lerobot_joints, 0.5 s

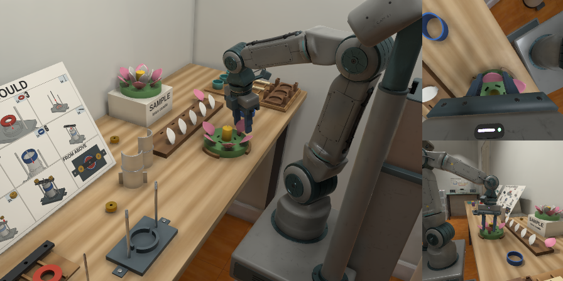R joints 26 -16 14 130 -7 69 106, 310 -77 58, -8 -17 -98, -90 43 0, 44. Torso joints 260. Camera -120 901 649, 41 -75 -52, -86 -51 6
{"j1.pos": 25.7, "j2.pos": -15.7, "j3.pos": 14.0, "j4.pos": 129.5, "j5.pos": -7.1, "j6.pos": 68.6, "j7.pos": 105.8, "grip.pos": 40, "t1.pos": 260.2}

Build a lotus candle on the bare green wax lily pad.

{"j1.pos": 25.7, "j2.pos": -15.3, "j3.pos": 14.0, "j4.pos": 129.7, "j5.pos": -7.2, "j6.pos": 68.0, "j7.pos": 105.9, "grip.pos": 36, "t1.pos": 260.2}
